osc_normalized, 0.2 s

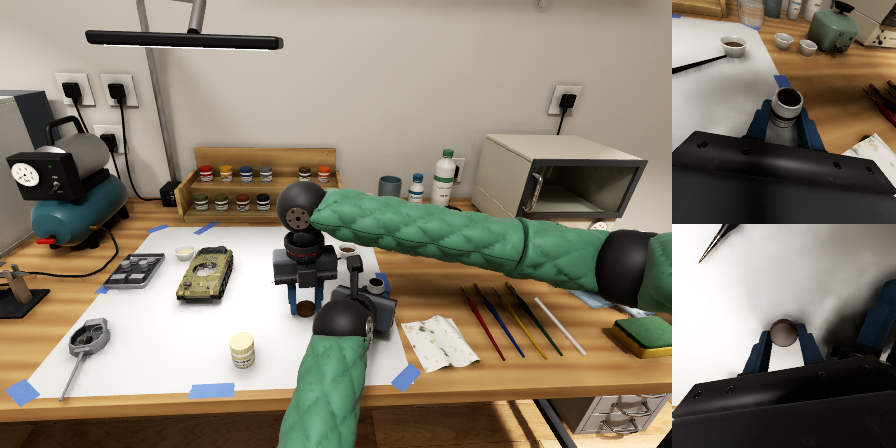R 777 -395 779, 0 0 -100, -61 -79 0, 36. L 701 -517 776, 31 -87 -39, -94 -33 0, 34. Camera 408 -43 1226, 57 -67 -47, -75 -66 3

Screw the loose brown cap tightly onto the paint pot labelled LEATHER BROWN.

[-0.003, -0.003, 0.181, 0.001, 0.002, 0.056, 0.42, 0.000, 0.000, 0.000, 0.000, 0.000, 0.000, 0.99]
